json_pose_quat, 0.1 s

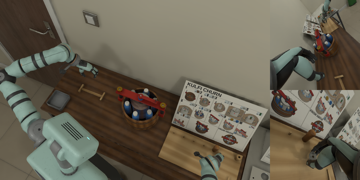R 545 -460 41, 0 0 -100, 93 -37 0, 24, tips 13 19 104, 18 55 106, 3 55 105. L 451 299 294, 0 0 -100, -58 82 0, 42, tips 13 -12 104, 18 -67 105, 3 -66 105. Base. Camera 64 -359 1352, 38 33 -86, 61 -79 -4
{"right": {"position": [0.545, -0.460, 0.041], "rotation": [0.000, 0.828, 0.560, 0.000], "gripper": 0.024, "thumb": [0.013, 0.019, 0.104], "index": [0.018, 0.055, 0.106], "middle": [0.003, 0.055, 0.105]}, "left": {"position": [0.451, 0.299, 0.294], "rotation": [0.002, 0.302, -0.953, -0.001], "gripper": 0.042, "thumb": [0.013, -0.012, 0.104], "index": [0.018, -0.067, 0.105], "middle": [0.003, -0.066, 0.105]}, "base": [0.000, 0.000, 0.000]}

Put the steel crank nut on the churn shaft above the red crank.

{"right": {"position": [0.543, -0.443, 0.079], "rotation": [-0.001, 0.813, 0.582, 0.001], "gripper": 0.009, "thumb": [0.014, 0.029, 0.102], "index": [0.017, 0.049, 0.104], "middle": [0.003, 0.051, 0.104]}, "left": {"gripper": 0.041, "thumb": [0.013, -0.011, 0.104], "index": [0.017, -0.067, 0.105]}}
